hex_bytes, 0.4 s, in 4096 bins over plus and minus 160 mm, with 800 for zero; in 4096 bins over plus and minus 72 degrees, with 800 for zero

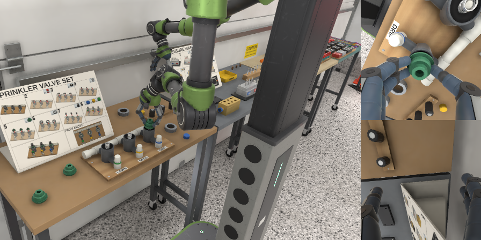R -32 621 1550, 0 100 0, -73 0 68, 126, tips 0 -75 146, 12 74 147, -12 74 147. L -61 685 1134, 3 100 0, -98 3 22, 30, tips 0 23 145, 12 -24 146, -12 -24 147. Camera 792, 5 50 86, 99 -11 0

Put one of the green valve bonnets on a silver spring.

800800800800800800000800800800800800800800800800802805822800800800E10800800800800800800800800800
